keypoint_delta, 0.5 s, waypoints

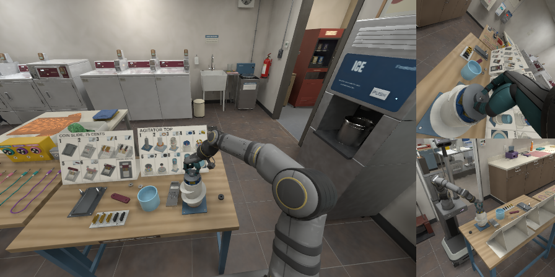R -72 496 463, -2 100 0, -98 -2 22, 12, tips 14 22 104, 14 55 105, 5 38 52. Base. Camera 717, 0 56 83, 100 0 0

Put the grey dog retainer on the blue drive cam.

R500514500489500503512500498t500512497i501489497m500499501 B500500499
